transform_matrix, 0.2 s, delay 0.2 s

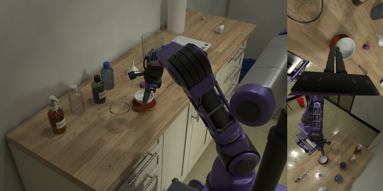R 463 -148 64, 29 -10 -95, 58 -77 25, 4. Camera -115 718 857, 45 -67 -59, -83 -56 -1
matrix: 0.762 0.580 0.289 0.463 0.626 -0.774 -0.096 -0.148 0.168 0.254 -0.952 0.064; gripper: 0.004

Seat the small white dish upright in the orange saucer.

matrix: 0.761 0.580 0.291 0.463 0.626 -0.773 -0.097 -0.148 0.169 0.256 -0.952 0.046; gripper: 0.019
